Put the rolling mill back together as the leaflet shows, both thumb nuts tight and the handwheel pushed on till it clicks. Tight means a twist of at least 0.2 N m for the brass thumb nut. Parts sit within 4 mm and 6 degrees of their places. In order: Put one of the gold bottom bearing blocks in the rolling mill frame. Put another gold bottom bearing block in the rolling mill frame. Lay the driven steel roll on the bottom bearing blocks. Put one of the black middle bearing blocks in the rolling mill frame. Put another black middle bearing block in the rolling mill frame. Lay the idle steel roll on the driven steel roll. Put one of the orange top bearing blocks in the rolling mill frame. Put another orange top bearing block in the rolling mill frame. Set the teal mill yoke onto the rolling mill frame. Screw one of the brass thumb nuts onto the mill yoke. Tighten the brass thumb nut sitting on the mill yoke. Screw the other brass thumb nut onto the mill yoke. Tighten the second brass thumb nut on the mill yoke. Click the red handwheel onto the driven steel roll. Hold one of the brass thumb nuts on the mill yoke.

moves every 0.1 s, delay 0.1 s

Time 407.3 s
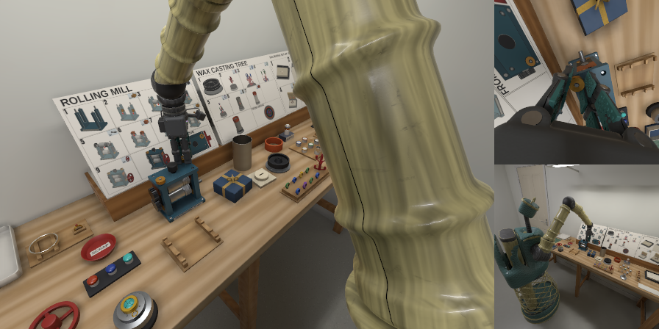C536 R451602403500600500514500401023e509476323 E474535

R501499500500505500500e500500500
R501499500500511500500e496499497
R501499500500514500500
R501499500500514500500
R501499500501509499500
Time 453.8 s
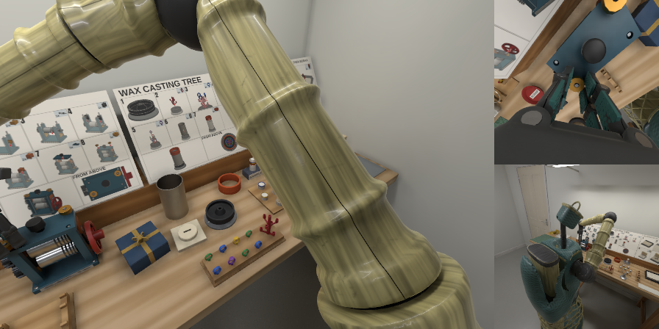C536 R377602323500600500590500456022e487501339 E474535

hold
R500500501500505500500
R500500501500510500500
R500500501501514500500
R500500501501517500500e498492491
R500500501500518500500
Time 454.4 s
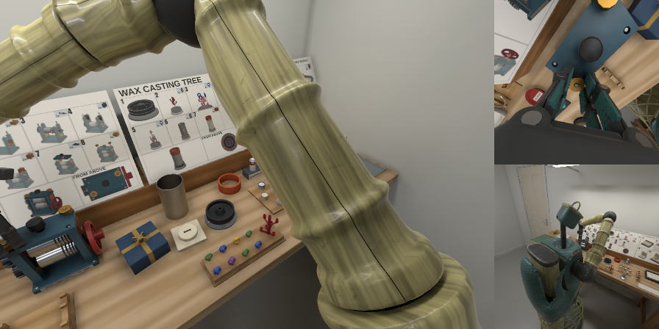C536 R377602323500600500585500447023e487499337 E474535

R500500502500518500500
R500500501501518500500
R500500501501517500500e498493490
R500499501500516500500
R500499501500515500500
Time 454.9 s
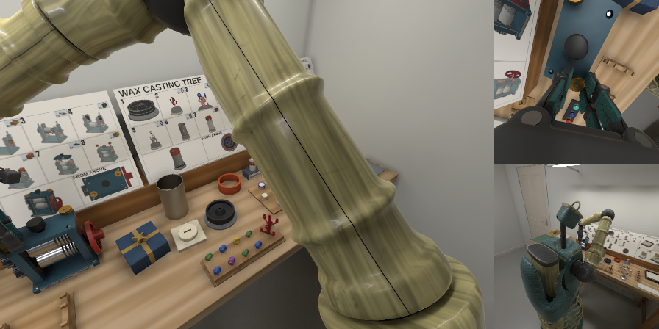C536 R377602323500600500564500424023e486495332 E474535

R500499500501513500500
R500499500501511500500
R500500500500509500500e499498496
R500500500500508500500
hold
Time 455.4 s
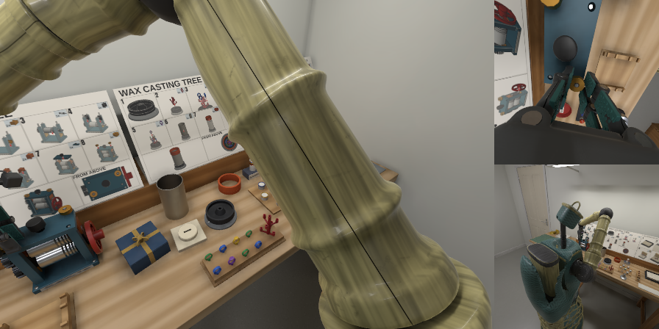C536 R377602323500600500546500411022e485493328 E474535

hold
R500496500
R500493500
R500491500
R499488500
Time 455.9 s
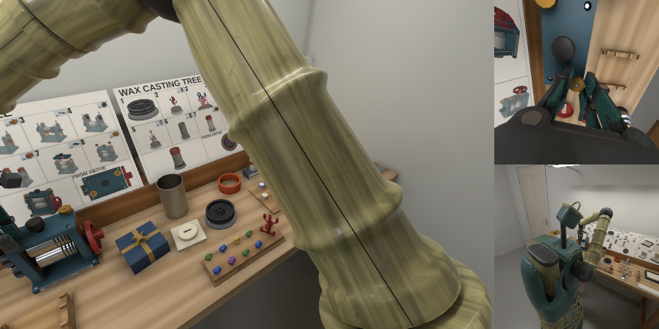C536 R377602323500600500543500410022e485492327 E474535

hold
hold
hold
hold
hold
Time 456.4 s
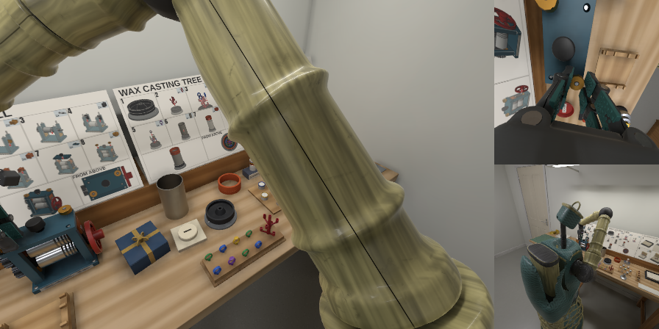C536 R377601323501600500543500409022e485492326 E474535

hold
hold
R499492500
R499491500
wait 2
R499492500
hold
R499492500500500501514
R499492500500500501512
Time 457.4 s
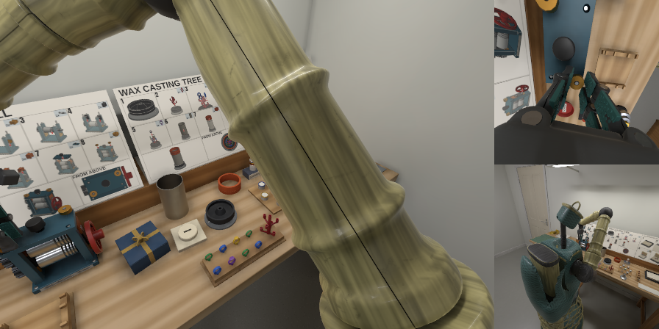C536 R377600323501600500542499409022e485491326 E474535

hold
hold
hold
R501498500
R501492499e503499501
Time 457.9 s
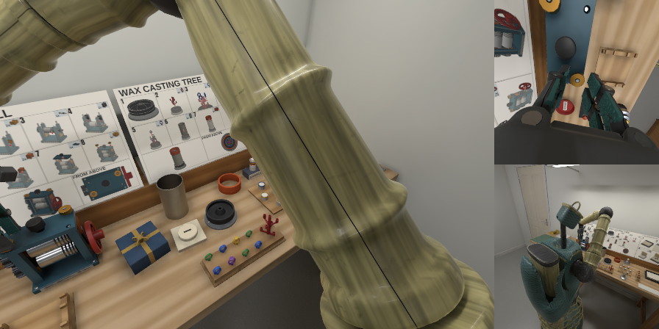C536 R376598323500600500542500409034e486491326 E474535

R501485499500495500503e505499503
R500482500500490500503e506499504
R500488500500493500500e504499503
hold
hold
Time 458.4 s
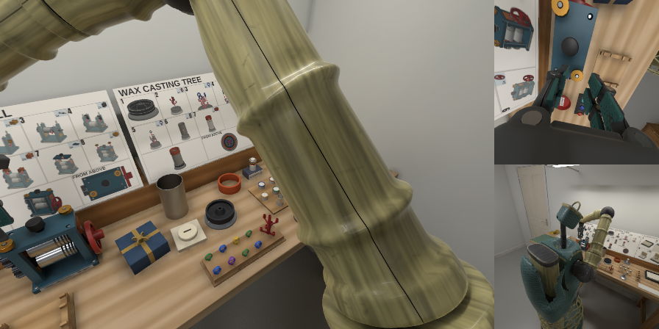C536 R376592323500600500551500414037e488490327 E474535

hold
hold
hold
R501498500500498500533
R502497499500496500500
R506493496500493500500
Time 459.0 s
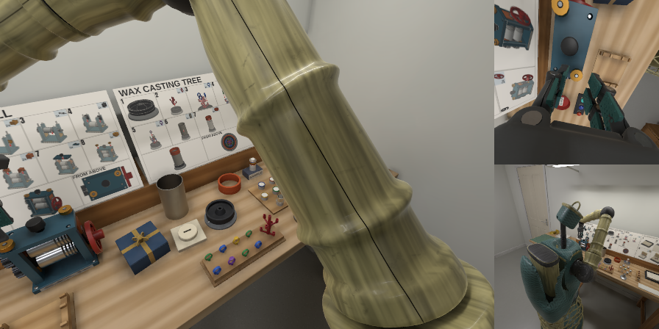C536 R377592323500600500552500414040e489490328 E474535

R509489494500489500500
R512485493500485500500e514497507
R513484492500483500500e515498509
R513485492500483500500e514497508
R513486491500483499530e514497507
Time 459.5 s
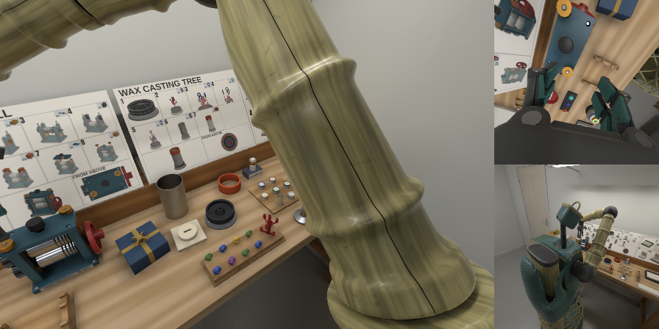C536 R382585320500600500570500429070e495488330 E474535

R515488490500483499500e515498508
R518490490500483500500e518498509
R520491490500483500500e519498509
R521491490500483499500
R520491489499483499500
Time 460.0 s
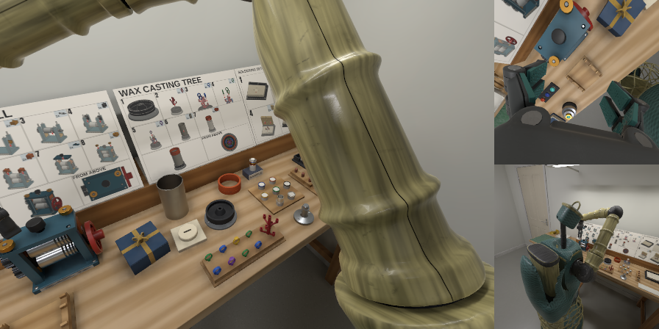C536 R391579314500600500589501455100e504487334 E474535

R520492489499483500500
R521492490500483500500e519501510
R522492490500483499500e518503511
R520493491500485499500e516502509
R516494492500487499500
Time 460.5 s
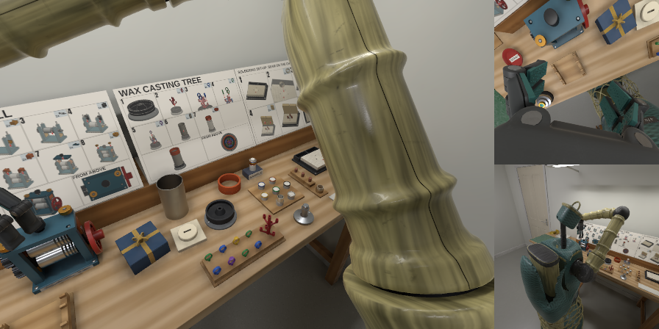C536 R403575309500600500599500487100e515486339 E474535

R510496494499491500500
R505498496499496500500
hold
hold
hold
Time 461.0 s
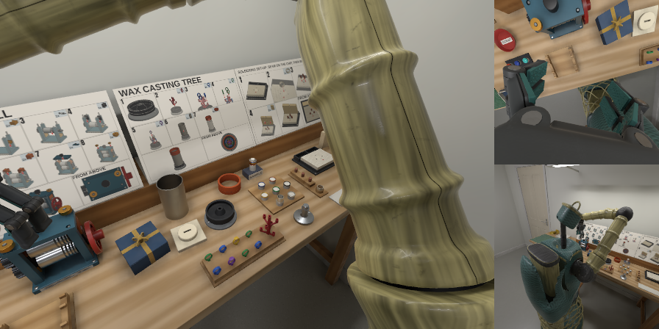C536 R408573306500600500600500501100e519487341 E474535

hold
hold
hold
hold
hold
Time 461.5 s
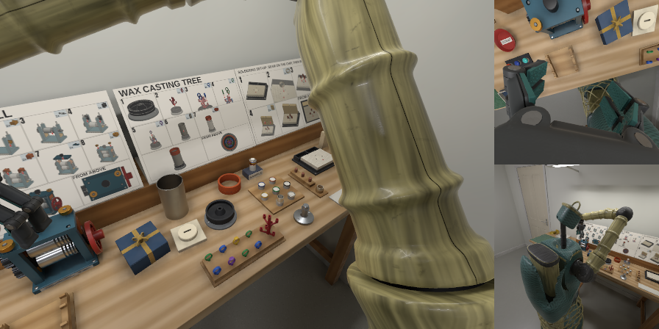C536 R408573306500600500600500501100e519487341 E474535

hold
hold
hold
hold
hold
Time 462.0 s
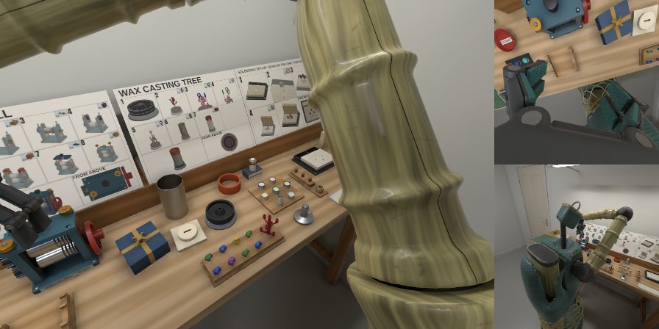C536 R408573306500600500600500501100e519487341 E474535

done
